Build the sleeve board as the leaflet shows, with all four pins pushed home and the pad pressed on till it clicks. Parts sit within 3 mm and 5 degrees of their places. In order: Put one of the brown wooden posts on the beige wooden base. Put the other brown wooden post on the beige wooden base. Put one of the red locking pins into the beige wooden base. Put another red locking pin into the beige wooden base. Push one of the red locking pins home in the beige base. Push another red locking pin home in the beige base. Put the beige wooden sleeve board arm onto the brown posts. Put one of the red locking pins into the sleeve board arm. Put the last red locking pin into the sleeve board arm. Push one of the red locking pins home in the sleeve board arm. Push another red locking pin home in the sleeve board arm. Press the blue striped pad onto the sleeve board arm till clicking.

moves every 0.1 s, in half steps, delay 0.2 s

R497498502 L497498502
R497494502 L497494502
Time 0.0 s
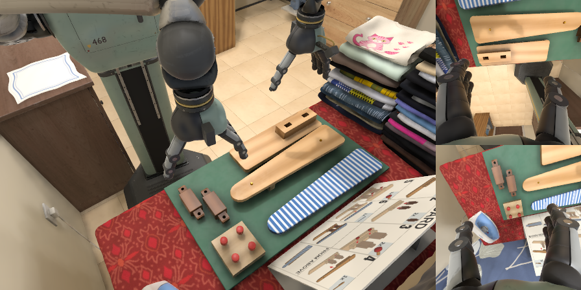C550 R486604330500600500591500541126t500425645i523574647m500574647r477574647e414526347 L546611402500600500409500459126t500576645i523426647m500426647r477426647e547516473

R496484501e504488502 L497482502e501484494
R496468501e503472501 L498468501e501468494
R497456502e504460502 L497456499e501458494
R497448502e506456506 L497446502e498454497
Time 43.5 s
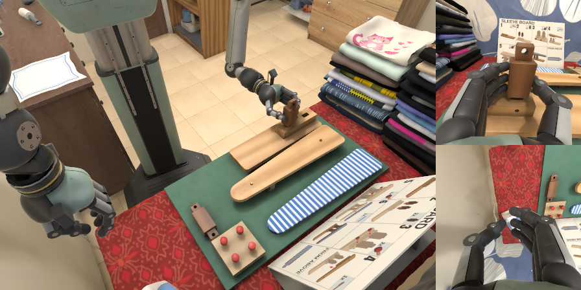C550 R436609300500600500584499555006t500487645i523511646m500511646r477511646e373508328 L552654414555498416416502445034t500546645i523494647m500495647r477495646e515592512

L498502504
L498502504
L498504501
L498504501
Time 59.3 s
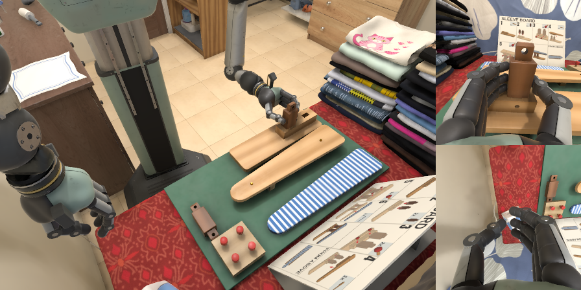C550 R436609300500600500584499555006t500487645i523511646m500511646r477511646e373508328 L551658414555498416416501445034t500546644i523494647m500495647r477494647e511594512

L498502504
L497504502
L497504502
L498504504
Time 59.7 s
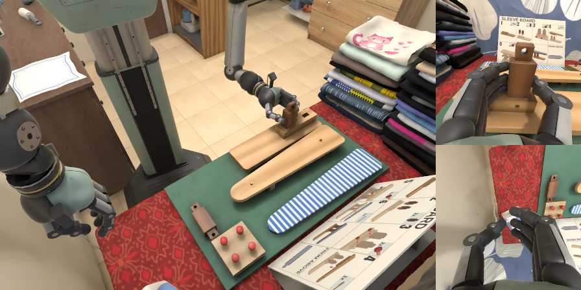C550 R436609300500600500584499555006t500487645i523511646m500511646r477511646e373508328 L552658414555498416416501445034t500546644i523494647m500495647r477494647e511594512

L496502505
L496500508
L494500509
L497500509
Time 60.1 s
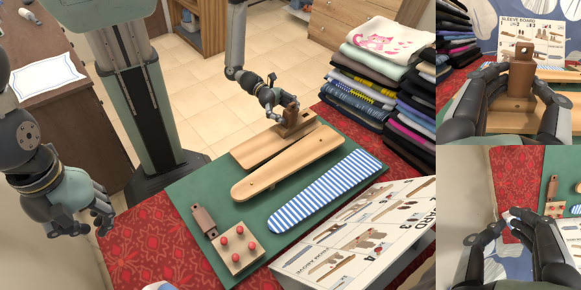C550 R436609300500600500584499555006t500487645i523511646m500511646r477511646e373508328 L552658414555498416416501445034t500546644i523494647m500495647r477494647e511594512

L499498506
L499500503
L499502503
L499504503
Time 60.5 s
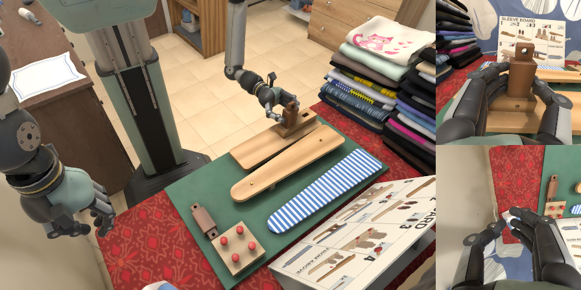C550 R436609300500600500584499555006t500487645i523511646m500511646r477511646e373508328 L552658415555498416416501445034t500546644i523494647m500495647r477495647e511594512

hold
L499504506
L500502507
L503500508
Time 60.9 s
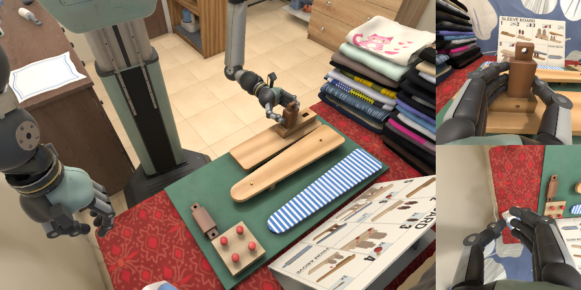C550 R436609300501600500584499555006t500487645i523511646m500511646r477511646e373508328 L552658414555498416416501445034t500546644i523494647m500495647r477495647e511594512

L501502504
L498502504
L498504504
hold
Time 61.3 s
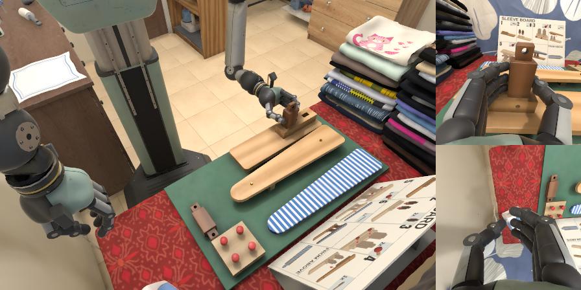C550 R436609300500600500584499555006t500487645i523511646m500511646r477511646e373508328 L552658415555498416416501445034t500547644i523494647m500495647r477495647e511594512

L497506502
L499504503
L501502504
hold
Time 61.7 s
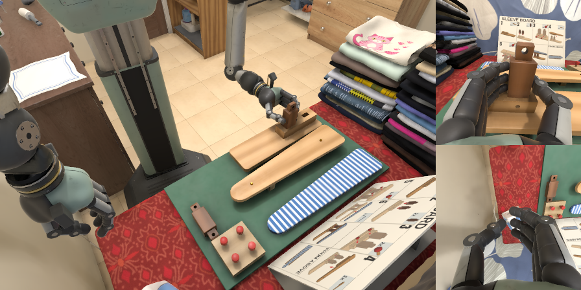C550 R436609300501600500584499555006t500487645i523511646m500511646r477511646e373508328 L552658414555498416416501445034t500547644i523494647m500495647r477495647e511594512

L501502504
hold
hold
L498498501500500500500
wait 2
Lt500475497r500510495
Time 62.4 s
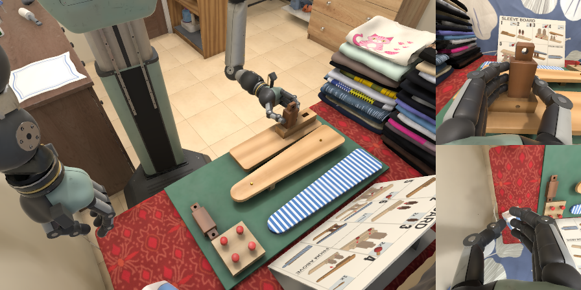C550 R436609300500600500584499555006t500487645i523511646m500511646r477511646e373508328 L552658414555498416416501445034t500547644i523494647m500495647r477495647e511594512

L498498501
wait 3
Lt500481498i500507497m500514493r500507496
Lt500494500i500502499m500505498r500503499
Lt500501500i500499500m500499500r500499500
hold
Li500499500m500499500r500499500
Lt500501500i500499500r500499500
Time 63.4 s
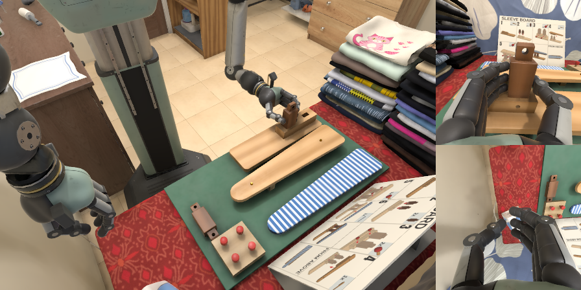C550 R436609300500600500584499555006t500487645i523511646m500511646r477511646e373508328 L552658414555498416416501445038t500549644i523492647m500493647r477493647e512594512

Lt500502500i500497500m500497500r500497500
Lt500506500i500492500m500491499r500492500
Lt500509500i500486500m500486499r500486500
Lt500511500i500482499m500486499r500482500
Lt500510500i500479499m500483500r500479500
Lt500511500i500481500m500480501r500481500
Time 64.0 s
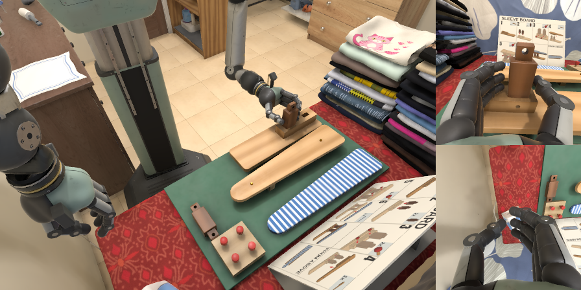C550 R436609300500600500584499555006t500487645i523511646m500511646r477511646e373508328 L552658414555498416416501445058t500557645i523480647m500481646r477481647e512594512

Lt500512500i500477500m500477501r500477500
Lt500510501i500479500m500476500r500478500
Lt500508500i500484499m500482499
Lt500503500
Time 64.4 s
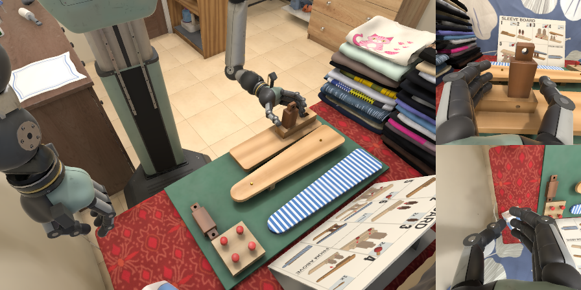C550 R436609300500600500584499555006t500487645i523511646m500511646r477511646e373508328 L552658414555498416416501445096t500570645i523454647m500456647r477455647e512594512

Li500496500
hold
Lt500499500
L499498503t500498500r500499500
L499498506t500498500
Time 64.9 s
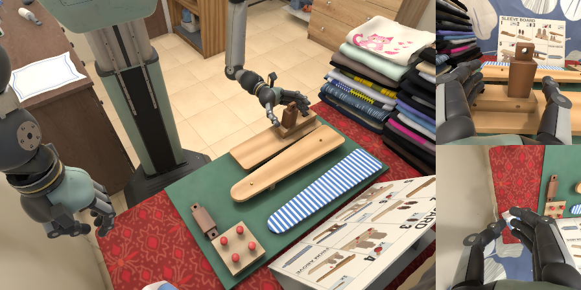C550 R436609300500600500584499555006t500487645i523511646m500511646r477511646e373508328 L552658414555498416416501445108t500572645i523445647m500446646r477447647e512594512

L497496509502500499500t500497500
L491494516t500497500
L484494523t500497500
L480494528t500497499
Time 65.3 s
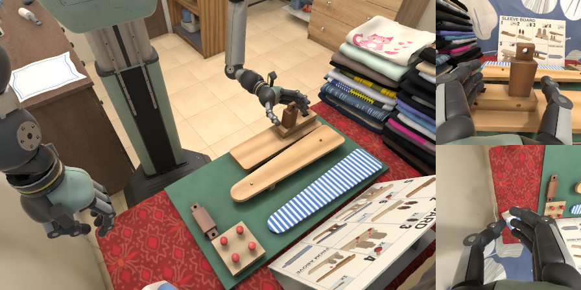C550 R436609300500600500584499555006t500487645i523511646m500511646r477511646e373508328 L551657416554499416416502446105t500569645i523445647m500446646r477446647e512593513

L481494522t500497499
L486494514t500497500
Lt500497500
L497498502t500497500
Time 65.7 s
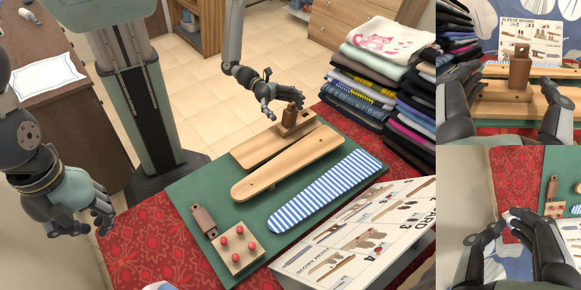C550 R436608300500600500584499555006t500487645i523511646m500511646r477511646e373508328 L548656421555499416416502445101t500565645i523445647m500446646r477446647e510591516

Lt500497500
Lt500497500
L495498503t500495500i500502500m500503500r500501500
L487494509t500493500i500505500m500506500r500504500
L474490512t500490500i500509500m500509500r500508500
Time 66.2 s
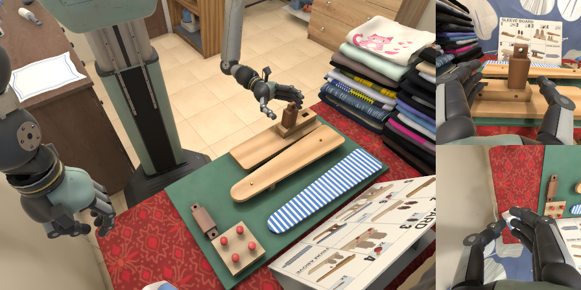C550 R436609300500600500584499555006t500487645i523511646m500511646r477511646e373508328 L548656421555499416416502445097t500561645i523446647m500446646r477446647e510591516

L469488504t500489500i500511500m500506500r500510500
L466490492t500489500i500505500m500506500r500509500
L461492478t500491500i500505500m500506500r500504500
L454492466t500496500i500501500m500501500r500500499
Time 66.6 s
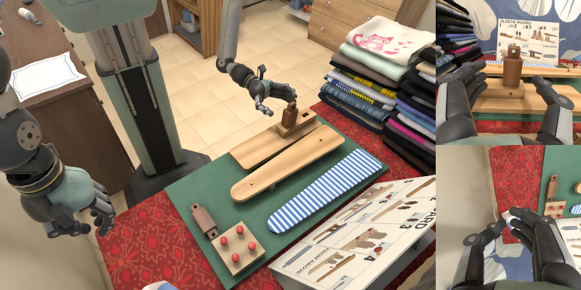C550 R436608300500600500584499555006t500487645i523511646m500511646r477511646e373508328 L542654421555499416416502445078t500550645i523455647m500454646r477456647e508590518

L448492458501500504500i500505500m500504500r500503500e495514489
L445492453504500509500t500503500i500501500m500502500r500501500
L446492452508500512500t500499500i500502500r500502500
L447494453509500513500t500499500
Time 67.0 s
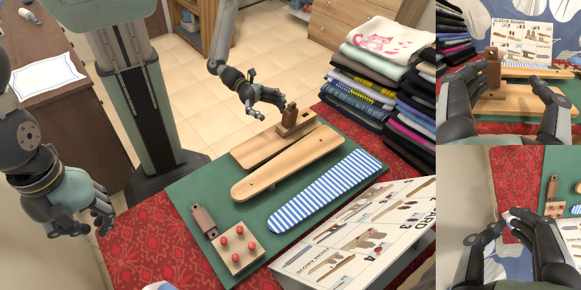C550 R436609300500600500584499555006t500487645i523511646m500511646r477511646e373508328 L531653412555502416416500445070t500547645i523458647m500459646r477458647e507593516

L454494452511500512500t500490500i500505500m500504500r500505500
L463496448513500513500t500499500i500501500m500500501r500501500
L471498445514500514500t500499500
L474498446514500514500t500501500i500498500m500498500r500498500
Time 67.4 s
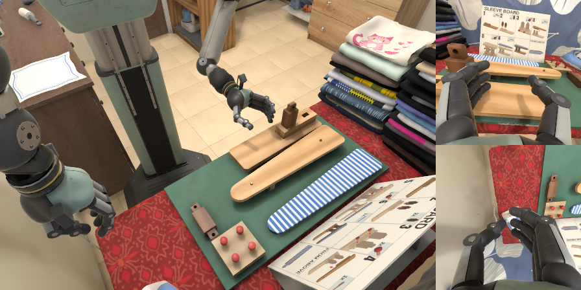C550 R436609300500600500584499555006t500487645i523511646m500511646r477511646e373508328 L522653401555514418417496444064t500542645i523461647m500461646r477461647e505596514

L477498443516500513500t500499500
L479498439516500513500e501526466
L482498440516500513500
L482498440516502513500
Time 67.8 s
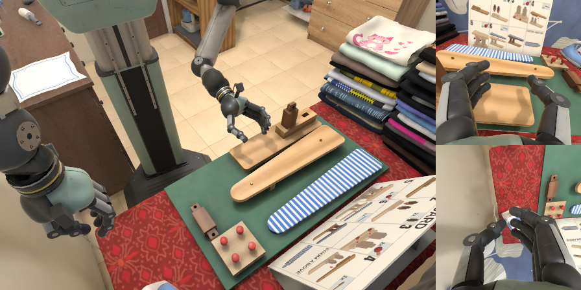C550 R436609300500600500584499555006t500487645i523511646m500511646r477511646e373508328 L517653388553529420418494443066t500543645i523459647m500459647r477459647e504601508

L482498440516502513500
L484498439518502512500
L482498440518502512500
L480498444519502514500
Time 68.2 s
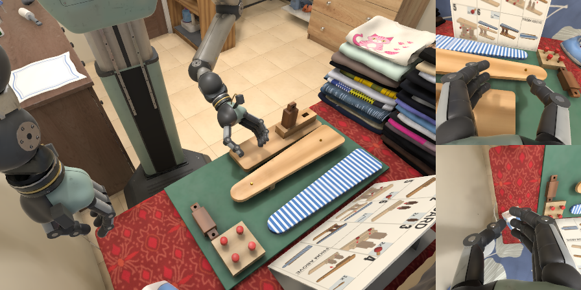C550 R436609300500600500584499555006t500487645i523511646m500511646r477511646e373508328 L513653373548545425418493443066t500543645i523459647m500459647r477459647e502607499

L476498446520502516500
L471498449520502516500e490526437
L470498451519504514500
L467498450517504515500
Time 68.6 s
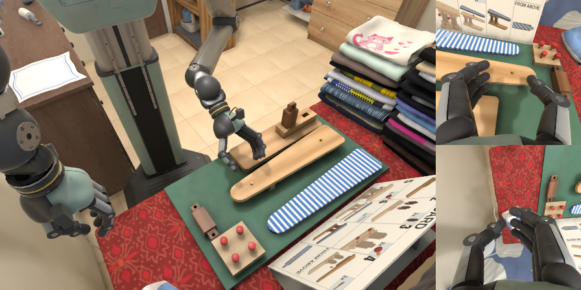C550 R436609300501600500584499555006t500487645i523511646m500511646r477511646e373508328 L508654363542559431418492443066t500543645i523459647m500459647r477459647e499614487

L465498451520504516500
L464496449520504516500
L465496451520504516500
L465496451520504516500e487512415
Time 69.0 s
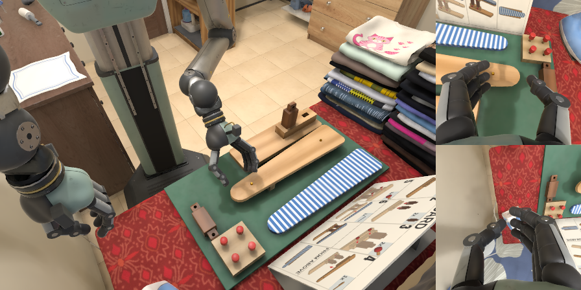C550 R436609300501600500584499555006t500487645i523511646m500511646r477511646e373508328 L501654352533572439417491444066t500543645i523459647m500459647r477459647e494618472

L466498456522504514500
L466500460523504513500
L468498463523504513500
L471498467523502513500
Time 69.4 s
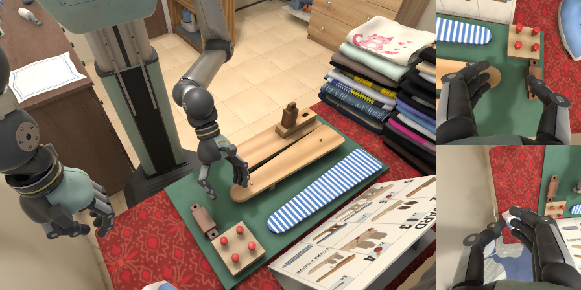C550 R436609300501600500584499555006t500487645i523511646m500511646r477511646e372508328 L494654342523584451417491445066t500543645i523459647m500459647r477459647e492620454

L471498471524502515500
L472500476526502514500
L474504479525502512500
L477506479525502512500
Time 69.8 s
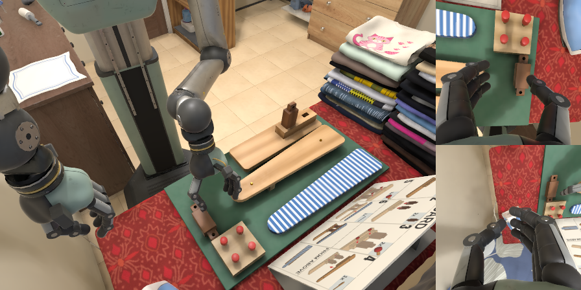C550 R436609300501600500584499555006t500487645i523511646m500511646r477511646e372508328 L487655336513593467417492445066t500543645i523459647m500459647r477459647e489618439

L477508484527502511500
L478510486525502510500
L484510487523500509500
L487510487522500507500
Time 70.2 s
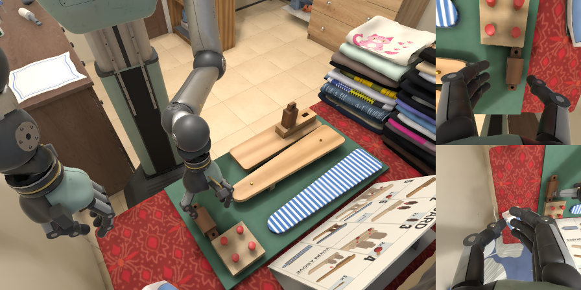C550 R436609300501600500584499555006t500487645i523511646m500511646r477511646e372508328 L482657332505599485417496445066t500543645i523459647m500459647r477459647e485614425

L490508492518500505500
L493504497513500506500
L497500499
hold
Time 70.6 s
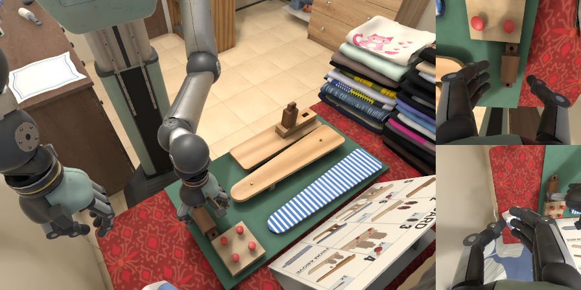C550 R436609300501600500584499555006t500487645i523511646m500511646r477511646e372508328 L480659330500600499417500445066t500543645i523459647m500459647r477459647e481610417

L502498503500500500500
hold
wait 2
Le492504506
L499498503
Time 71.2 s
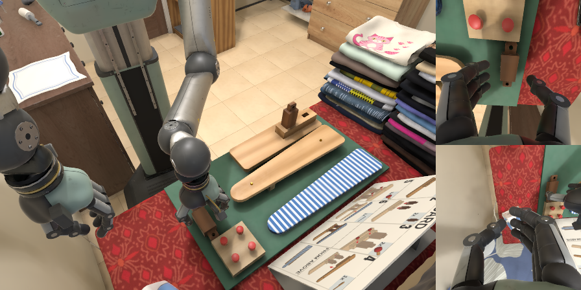C550 R436609300501600500584499555006t500487645i523511646m500511646r477511646e372508328 L480659329500600500417500445066t500543645i523459647m500459647r477459647e481610416

Le490504507
hold
L501500502t500498500i500502500m500502500r500502500e491502504
L499504503t500495500i500505500m500505500r500505500
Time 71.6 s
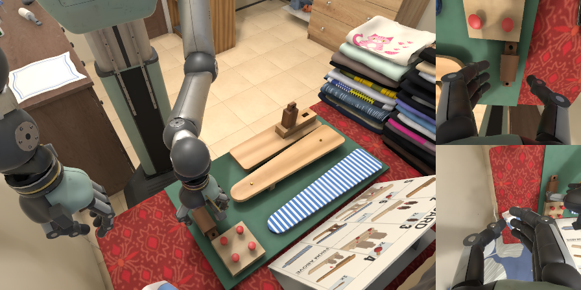C550 R436609300501600500584499555006t500487645i523511646m500511646r477511646e372508328 L480659329500600500417500445066t500543645i523459647m500459647r477459647e480611418

L498508504
L499510503t500495500i500505500m500505500r500505500
L499514503500502500500t500496499i500502500m500502500r500502500
L499520503t500489498i500505499m500505499r500505499
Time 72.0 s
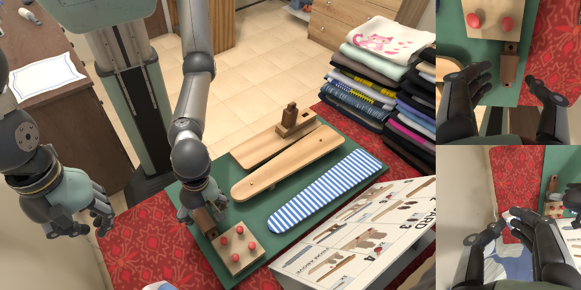C550 R436609300501600500584499555006t500487645i523511646m500511646r477511646e372508328 L479661330500600500417500445057t500538645i523464647m500463647r477464647e479612419

L499524503t500498500i500501500m500501500r500501500
L501524504t500501500m500501500
L501524504500502500500
L499524503
